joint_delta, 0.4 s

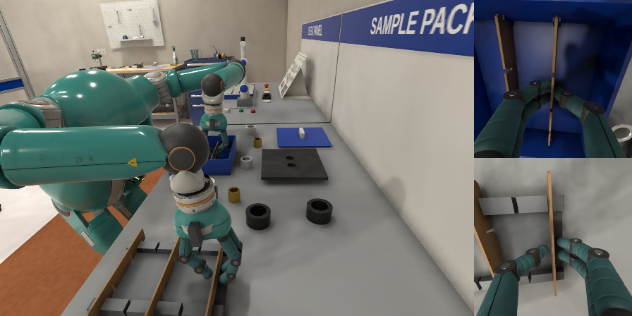R joints 109 75 -80 82 98 -81 14, 609 -326 879, 10 3 -99, 95 28 10, 14, tips 0 -16 145, 12 15 147, -12 15 146. L joints 109 66 -71 127 -79 88 104, 381 124 879, -7 -2 -100, 95 30 -7, 0, tips 0 7 144, 12 -7 146, -12 -7 146. Torso joints 380. Base. Camera 780 -595 1247, -36 83 -43, 93 38 -5

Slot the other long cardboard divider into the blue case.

R500499500498500500499501t500500500i500500500m500500500 L498494495498492501502500t500478487i500518491m500518491 B500500500
